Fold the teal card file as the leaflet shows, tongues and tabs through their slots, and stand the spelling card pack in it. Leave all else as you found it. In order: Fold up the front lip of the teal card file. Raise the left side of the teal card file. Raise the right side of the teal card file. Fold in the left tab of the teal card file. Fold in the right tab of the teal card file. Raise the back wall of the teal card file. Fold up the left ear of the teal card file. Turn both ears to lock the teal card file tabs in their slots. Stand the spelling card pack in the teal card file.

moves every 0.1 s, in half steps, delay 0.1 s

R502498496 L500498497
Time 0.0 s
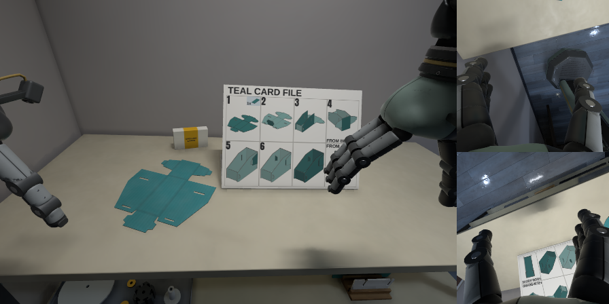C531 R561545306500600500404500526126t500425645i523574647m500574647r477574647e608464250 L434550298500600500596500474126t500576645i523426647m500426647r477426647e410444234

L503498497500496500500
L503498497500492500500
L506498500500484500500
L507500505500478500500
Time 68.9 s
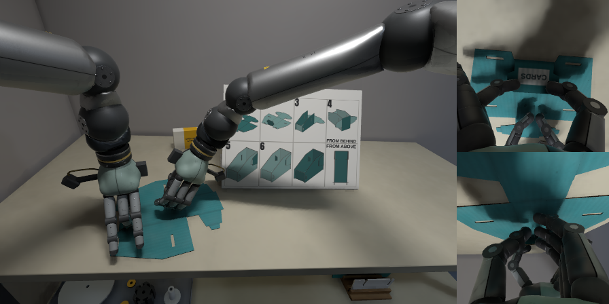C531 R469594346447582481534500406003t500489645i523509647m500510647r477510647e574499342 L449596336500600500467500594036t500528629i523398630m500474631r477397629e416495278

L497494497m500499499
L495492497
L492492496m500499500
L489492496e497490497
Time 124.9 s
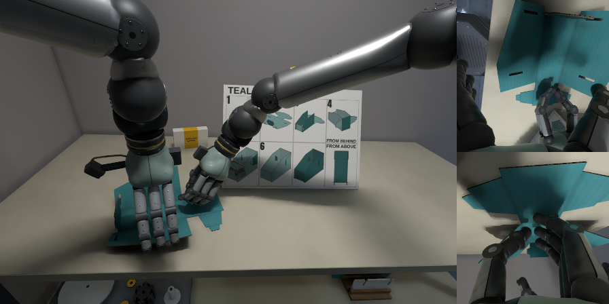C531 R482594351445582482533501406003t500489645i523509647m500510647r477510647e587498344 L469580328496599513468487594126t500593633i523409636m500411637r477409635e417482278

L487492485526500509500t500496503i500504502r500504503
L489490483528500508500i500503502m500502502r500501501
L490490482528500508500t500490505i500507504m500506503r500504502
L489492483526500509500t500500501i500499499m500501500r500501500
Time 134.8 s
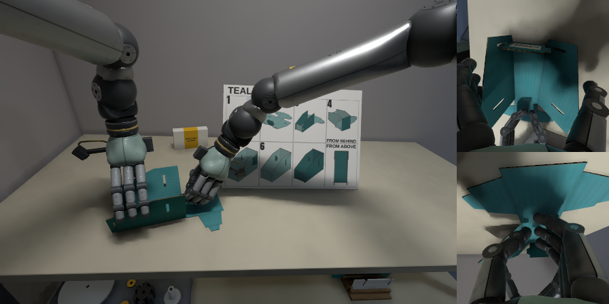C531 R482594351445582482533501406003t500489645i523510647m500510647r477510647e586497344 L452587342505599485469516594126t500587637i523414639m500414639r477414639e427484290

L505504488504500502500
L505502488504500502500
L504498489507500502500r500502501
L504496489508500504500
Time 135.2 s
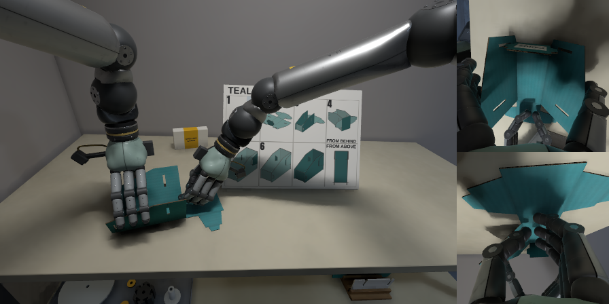C531 R482594351445582482533501406003t500489645i523510647m500510647r477510647e586497344 L453587340504599488469512594126t500588637i523414639m500414639r477414639e424484287

L505494488508500504500
R505520496 L504494489508500504500
L502494490510500502500r500501500
L502494493r500499500
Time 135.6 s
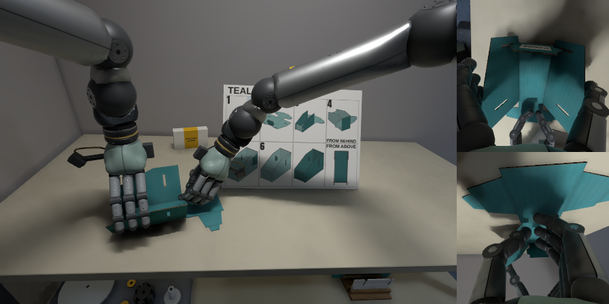C531 R482594351445582482533501406003t500489645i523510647m500510647r477510647e586497344 L454586338502600494469506595126t500588637i523414639m500414639r477415640e421483284

L503496495503500500500
hold
hold
L500496500501498502500i500501501r500504502
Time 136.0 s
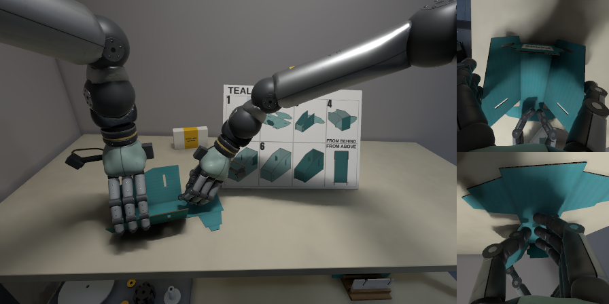C531 R482594351445582482533501406003t500489645i523510646m500510647r477510647e586497344 L454585337502600497469504595126t500588637i523414639m500414639r477413639e420482282

L500494500t500497502i500505503m500503502r500507504
L502494499501500502500t500493505i500508505m500507505r500503501
L502494499t500490506i500511506m500510506
L500494500503500500500t500501500i500511505m500511506
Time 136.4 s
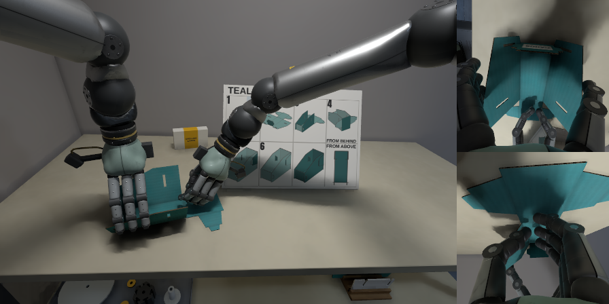C531 R482594351445582482533501406003t500489645i523510646m500510647r477510647e586497344 L454584337501600498468502595126t500583641i523422644m500420643r477417641e419482281

L499494498503500500500t500503498i500510503m500511504r500499500
Lt500499500i500498499m500498499
L503498500503500500500t500493503i500497499m500498499r500502501
L503500500t500490505i500498500m500499500r500504502
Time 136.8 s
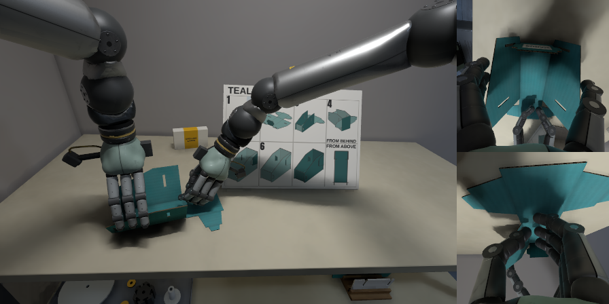C531 R482594351445582482533501406003t500489645i523510646m500510647r477510647e586497344 L454583337501600500468500595126t500583641i523426646m500424645r477416641e418481280

Li500502501
Lt500492504i500504502m500504502r500505502
Li500504502m500505503r500505503
Lm500505502
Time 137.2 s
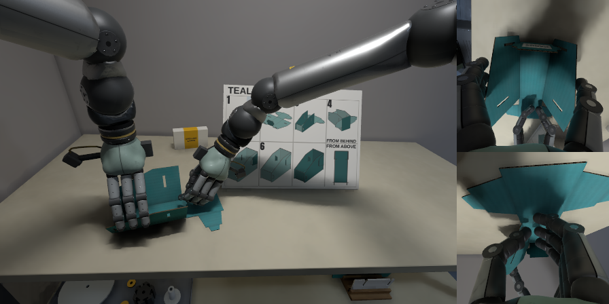C531 R482594351445582482533501406003t500489645i523510646m500510647r477510647e586497344 L454583337501600500468500595126t500575645i523429647m500426646r477421643e418481280

Lt500496502i500503501m500506502r500504502
Lt500496502i500503501r500504502
Lt500496502
Lt500495502i500503500m500504501r500504502
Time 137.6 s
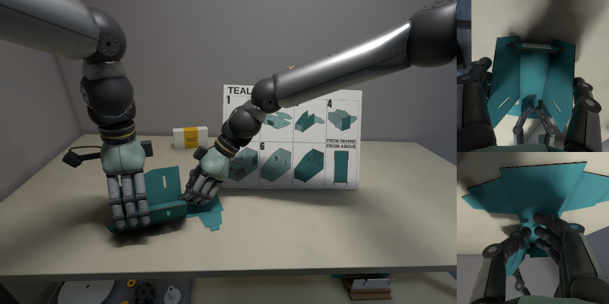C531 R482594351445582482533501406003t500489645i523510646m500510647r477510647e586497344 L454583337501600500468500595124t500572646i523432649m500430648r477424645e418481280

Lt500495502i500504500m500505501r500504502
Lr500504502
Lt500496501
Lr500502501
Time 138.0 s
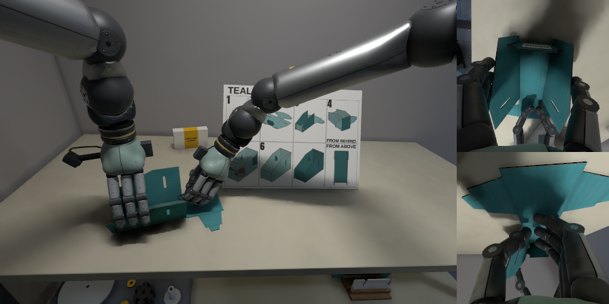C531 R482594351445582482533501406003t500489645i523510646m500510647r477510647e586497344 L454583337501600500468500595117t500568648i523436649m500433648r477428647e418481280

Lt500498500m500502501r500502501
Li500501499m500503500r500503501
hold
Lt500498500i500501500r500504502
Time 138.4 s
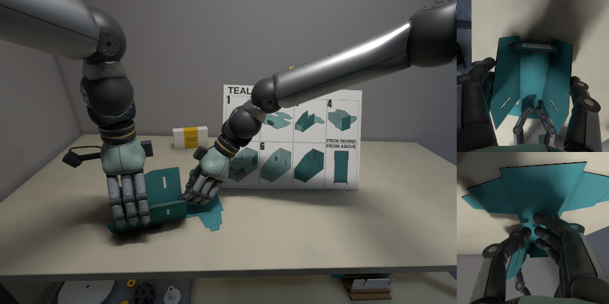C531 R482594351445582482533501406003t500489645i523510646m500510647r477510647e586497344 L454583337501600500468500595113t500567648i523437648m500436648r477429647e418481280

Li500501500m500502500r500504502
Lt500497500m500501500r500505502
Li500502500
Lm500501500r500504501
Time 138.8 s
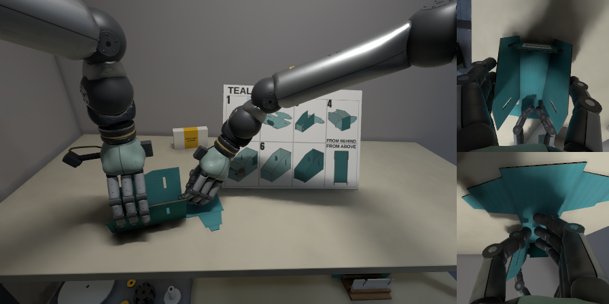C531 R482594351445582482533501406003t500489645i523510646m500510647r477510647e586497344 L454584337501600500468500595110t500564648i523438648m500437648r477432649e418482280

Lt500498500i500502500
Lt500497500m500502500r500504501
L501502502t500497499i500502500r500503500
L500504503r500504500
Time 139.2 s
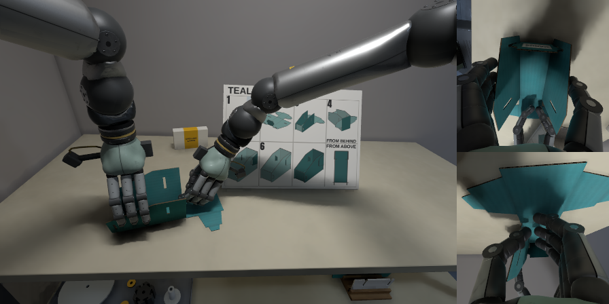C531 R482594351445582482533501406003t500489645i523510646m500510647r477510647e586497344 L454584337501600500468500595106t500562648i523440648m500439648r477434649e418482280

L500504500t500498500i500502500m500502500
L502504499t500497500i500502500r500503500
L503504500i500503500m500502500
L501504502t500496500m500502500r500502500
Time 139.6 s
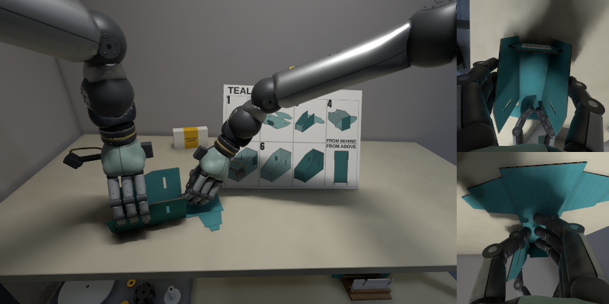C531 R482594351445582482533501406003t500489645i523509646m500510647r477510647e586497344 L454585337501600500468500595101t500560647i523443648m500441648r477438649e418482280

L501504502m500502500r500503500e506496508
L500506500t500497499i500502499m500503499
Ri500509505 L500504500t500497499i500503499r500503500
L502506499t500497499m500502499r500503499
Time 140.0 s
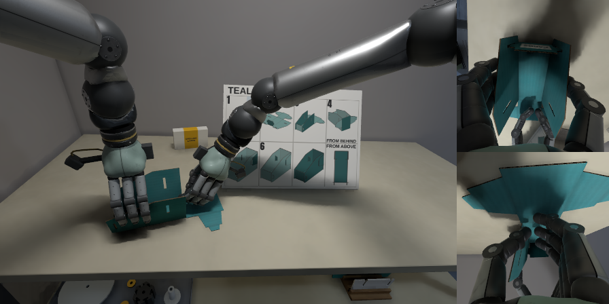C531 R482594351445582482533501406003t500489645i523509646m500510647r477510647e586497344 L454586338501600500468500595094t500556646i523446647m500444648r477440649e419482281

L501506502t500496500i500503500m500503500r500504500
L501506502t500496500i500503500m500503500r500504500
Ri500510504 L500506500t500495500i500504500m500504500r500504500
R505518496 L502506499i500504500r500504500
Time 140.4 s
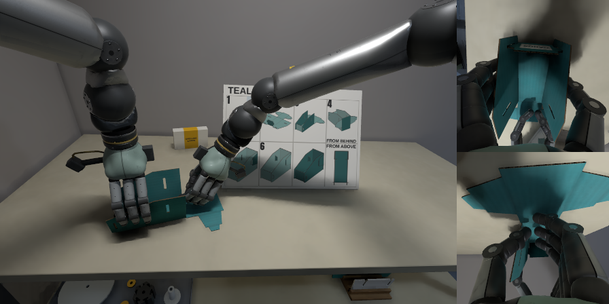C531 R482594351445582482533501406003t500489645i523509647m500510647r477510647e586497344 L454587338501600500468500595088t500553646i523449647m500447647r477444648e419482281

Lt500495500i500504500m500503500r500504500
L501502502t500495499i500504500m500503500r500504500
Lt500495499i500505500m500504500
L502500499t500495499i500505500m500504500r500502499
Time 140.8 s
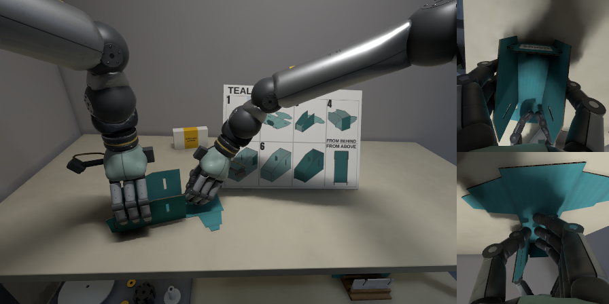C531 R482594351445582482533501406003t500489645i523509647m500510647r477510647e586497344 L454588338501600500468500595080t500548645i523452647m500451647r477448648e419483281

Ri500511504 L502500499i500506500m500504500r500502499
Lt500495500i500506500m500504500r500502499
Lt500495500i500506500m500504500r500503500
R505518496 Lt500494500i500506500m500504500r500503500
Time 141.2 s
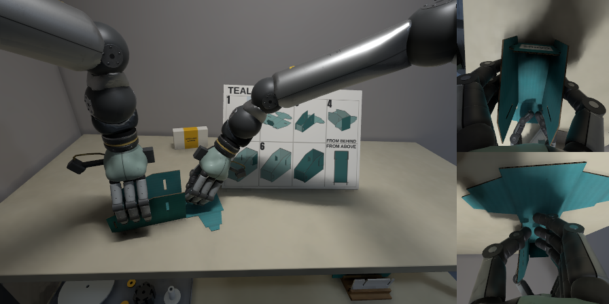C531 R482594351445582482533501406003t500489645i523509647m500510647r477510647e586497344 L454588338501600500468500595072t500545645i523456647m500455647r477451647e419483281

Lt500494500i500506500m500504500r500504500
Lt500494499i500506499m500505499r500504499
Lt500496499
Li500504500m500504500r500503500
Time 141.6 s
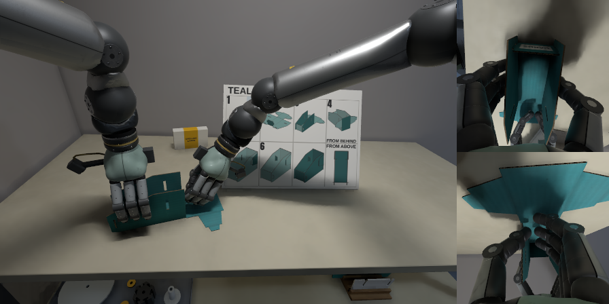C531 R482594351445582482533501406003t500489645i523510647m500510647r477510647e586497344 L454588338501600500468500595064t500541645i523461646m500460646r477455646e419483281

Lt500498500i500504500
Ri500510504 Lt500499500i500503500
Li500502500m500501500
Lt500495500i500503500m500502500r500502500
Lt500489499i500506500m500505500r500505500
Lt500482497i500509499m500508499r500508499
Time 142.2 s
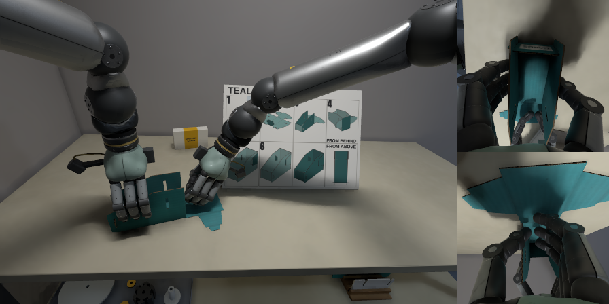C531 R482594351445582482533501406003t500489645i523510647m500510647r477510647e586497344 L454588338501600500468500595062t500541645i523462646m500461647r477457647e419483281

Lt500482497i500510499m500508499
Lt500481496i500513498m500511498r500507499
Lt500481496
Li500513499
Li500512499
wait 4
R506512495
R509504495
R513492497499500498500
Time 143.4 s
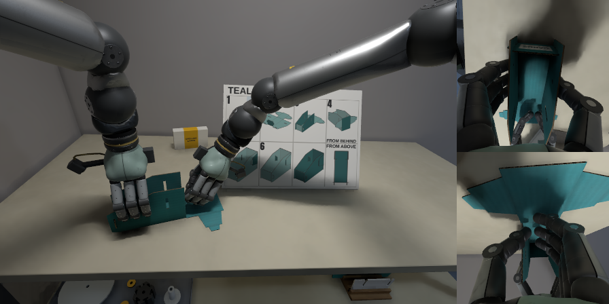C531 R482594351445582482533501406003t500489645i523510647m500510647r477510647e587497344 L454588338501600500468500595059t500539645i523463647m500462647r477462646e419483281

R515478496
R515472496500502497500i500504501
R516474500502504493500i500494498
R514486501503504487500i500492497 L502500499500502500500
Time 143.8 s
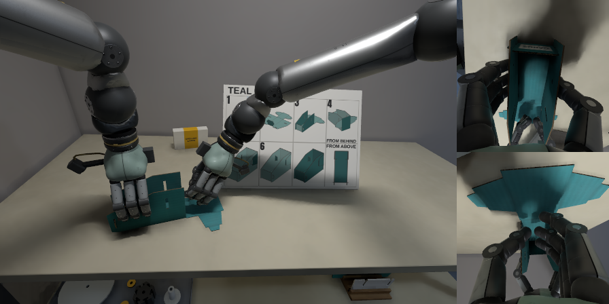C531 R485590351447583482532500405003t500489645i523518650m500510647r477510647e589494344 L454588338501600500468500595059t500539645i523463647m500462647r477462646e419483281

R511496504503506482500i500493497
R508500504503508482500i500496498 L500500497500504500500
R508500504504508483500 L500498497500504500500
R508500504505506481500 L500500497500506500500
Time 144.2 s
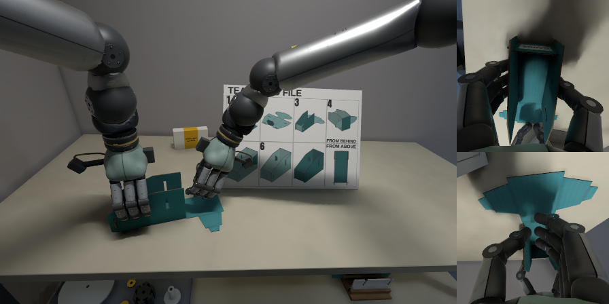C531 R488589352457589486527498404003t500489645i523510647m500510647r477510647e584489344 L454588338501600500471500596059t500539645i523463647m500462647r477462646e419483281

R509500505505506481500 L502500499500510500500
R510500502505508481500 L502500499500510500500
R509502505505508481500 L502498499501512502500
R511500507505508481500 L502498499501512502500
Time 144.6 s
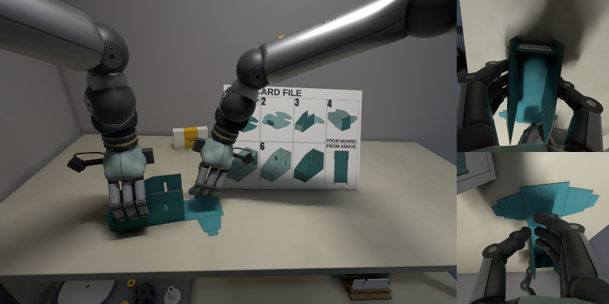C531 R490589353470595491522498402003t500489645i523510647m500510647r477510647e576485342 L453588338501600500477500597059t500539644i523463647m500462647r477462646e419482281

R512500505504508483500 L502500499500512500500
R509500505504506483500 L502500499500510500500
R509500505505506481500 L502498499500510500500
R508500504505506481500 L502498499500510500500
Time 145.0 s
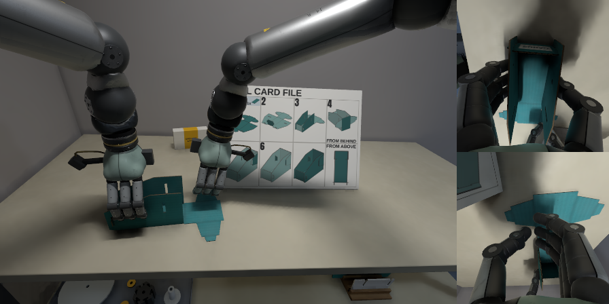C531 R492590354480598495517498401003t500489645i523510647m500510647r477510647e571484340 L453588338500600500484500599059t500539644i523463647m500462647r477462646e419482281

R510500502503508482500 L502498499500508500500
R513502503504508483500
R513500503504506486500 L503498500500502500500
R508500501504504489500 L503498500500502500500
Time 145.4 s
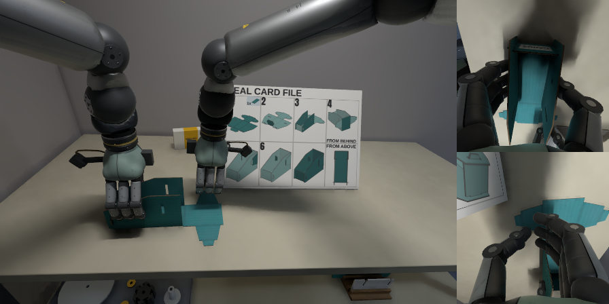C531 R494591356495600499511499401003t500489645i523510647m500510647r477510647e561483337 L453588338500600500490500599059t500539644i523463647m500462647r477462646e420482282

R504500502504502492500
R503500500
Lt500481496i500512499m500511499r500505500
L503498497
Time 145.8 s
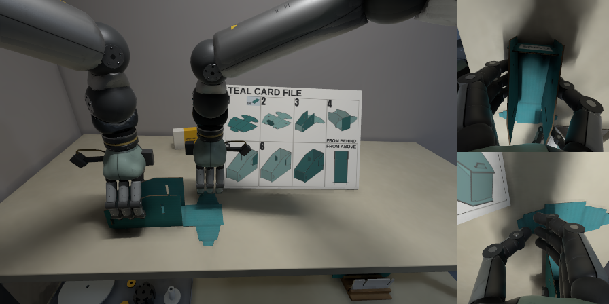C531 R494591356500600500509500400003t500489645i523510647m500510647r477510647e558483335 L453588338500600500491501600059t500539644i523462647m500462647r477461646e420482282

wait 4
L503498497
hold
hold
hold
L503500497
L503502497
L503506497
hold
hold
hold
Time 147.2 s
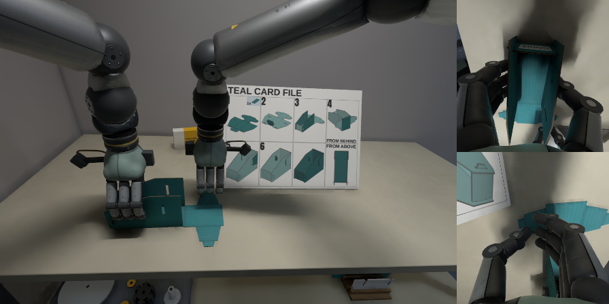C531 R495591356500600501509501400003t500489645i523510647m500510647r477510647e558483335 L454588338500600499491501600059t500539644i523462647m500462647r477461647e420482282

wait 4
Rt500497501i500504502m500503501r500505502
Rt500482505i500520505m500518505r500521505
Rt500459506i500561501m500541505r500561501
Rt500448501i500580485m500554500r500580485
Rt500453496i500566478m500546495r500566478
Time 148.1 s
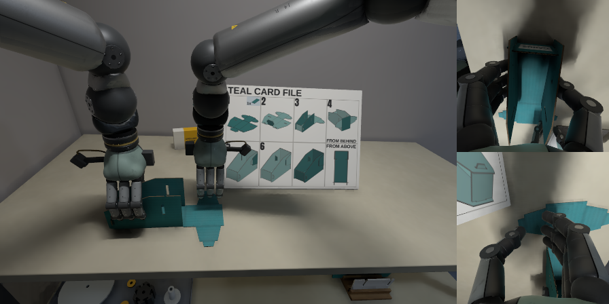C531 R495591356500600501509501400037t500473650i523534653m500528652r477535653e558483335 L454588338500600499491501600059t500539644i523462647m500462647r477461647e420482282

Rt500470494
Rt500482494i500515489r500515488
Ri500507495
Rt500495498i500504497r500503497
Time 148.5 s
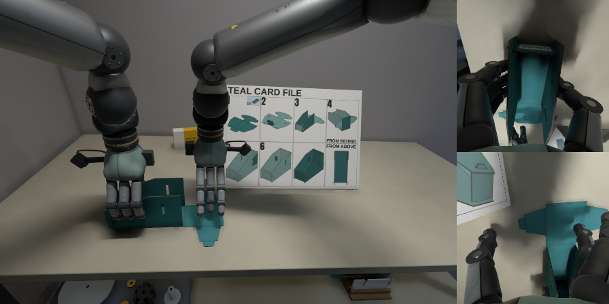C531 R495591356500600500509500400126t500428646i523600631m500573647r477600631e558483335 L454588338500600499491501600059t500539644i523462647m500462647r477461647e420482282

Rt500501499m500497499
R504498499499500498500t500506500m500494500
R503500500t500509500m500491500
R502502499t500510500m500490500
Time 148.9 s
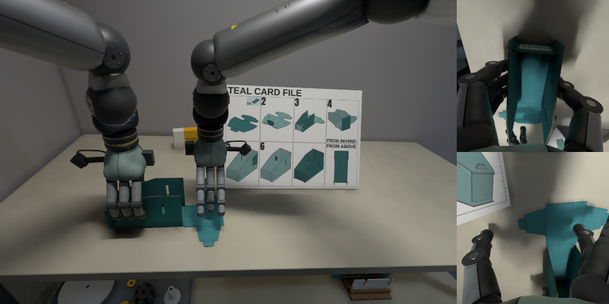C531 R495591356501600500509500400121t500430645i523603629m500568647r477602629e558483335 L454588338500600499491501600059t500539644i523462647m500462647r477461647e420482282

R502504499498502501500t500510500m500490500
R501504502t500508500m500490500
R501502502497500500500t500506500m500490500
R500502500t500506499m500489499
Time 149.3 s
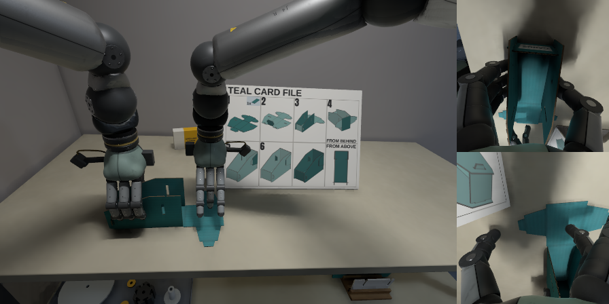C531 R494592357500600499509499400098t500440646i523603629m500556647r477602629e557484335 L454588338500600499491501600059t500539644i523462647m500462647r477461647e420482282

R501504502t500506499m500489498
R504504502t500507499m500489494
R503504503498500501500t500508500m500489490
R503504503t500509499m500490487
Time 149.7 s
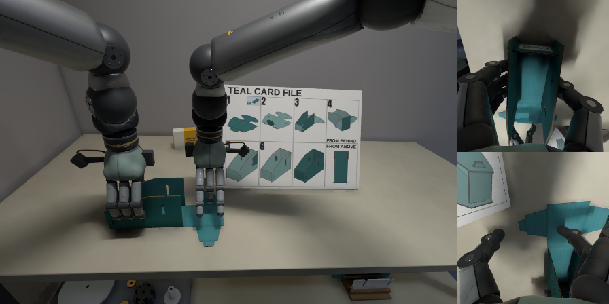C531 R494593357501600498509498400076t500447645i523603629m500541643r477602629e557485335 L454588338500600499491501600059t500539644i523462647m500462647r477461647e420482282

R501506502497500500500t500509496m500491490
R501506502t500509492m500491494
R501506502t500509490m500497498
R500504500t500509487m500497499
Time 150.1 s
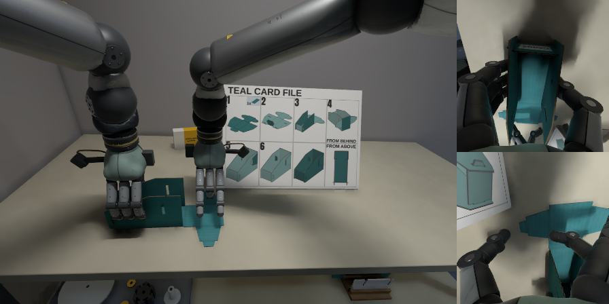C531 R494594358501600496509496400052t500459640i523603629m500529631r477602629e556487334 L454588338500600499491501600059t500539644i523462647m500462647r477461647e420482282

R498504501t500510491m500498500
R498504501497502500500t500509495
R500504500t500500504i500498501m500492498r500499501
R500502500t500494504i500499500m500499500r500500501
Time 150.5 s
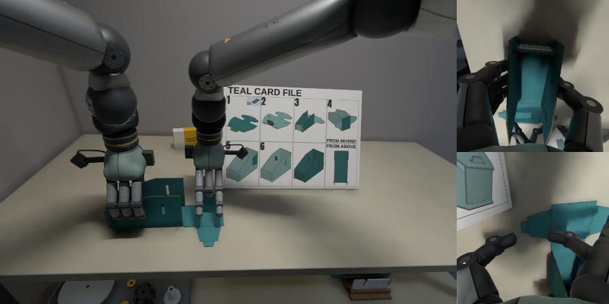C531 R494595358501600495508495400040t500469629i523603629m500527631r477602629e555488334 L454588338500600499491501600059t500539644i523462647m500462647r477461647e420482282

Rt500498499i500501499
Rt500502497m500503501
Rt500504497
hold
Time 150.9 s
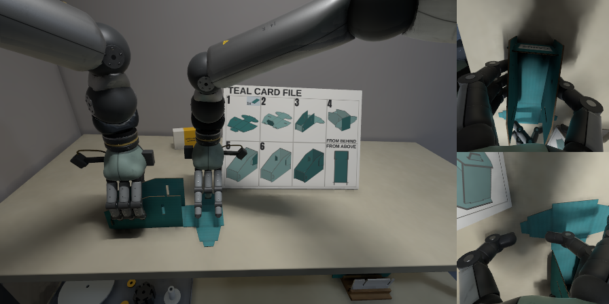C531 R493596358501600495508495400040t500468630i523603629m500525631r477603629e554489334 L454588338500600499491501600059t500539644i523462647m500462647r477461647e420482282

Rt500504500
Rt500503500
hold
hold
R503502500
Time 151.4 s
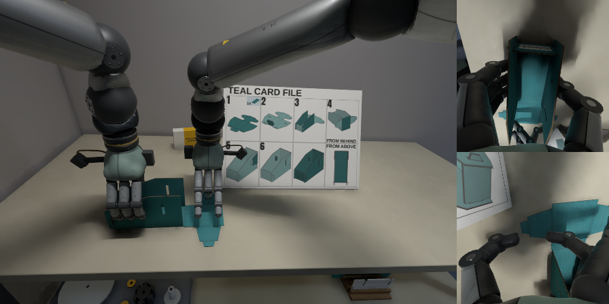C531 R493596358501600495508495400036t500472629i523603629m500526631r477602629e554489334 L454588338500600499491501600059t500539644i523462647m500462647r477461647e420482282

R504504499
R503506497
R502508499e496518498
R502508499
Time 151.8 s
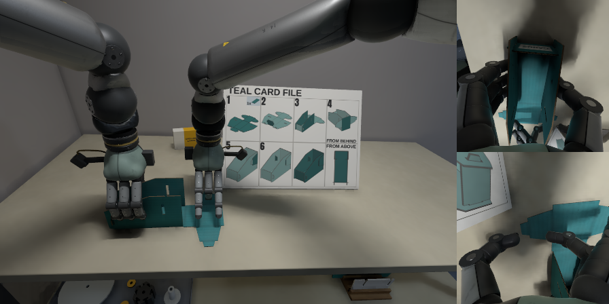C531 R493597359501600495508495400036t500472629i523603629m500526631r477602629e554490334 L454588338500600499491501600059t500539644i523462647m500462647r477461647e420482282

R504508499
R504508499
R503510497
R502508499
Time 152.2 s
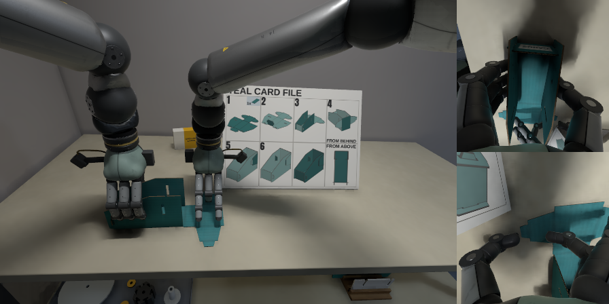C531 R494599359501600495508495400036t500472629i523603629m500526631r477602629e554492334 L454588338500600499491501600059t500539644i523462647m500462647r477461647e420482282

R502504499
hold
hold
hold
R502500499
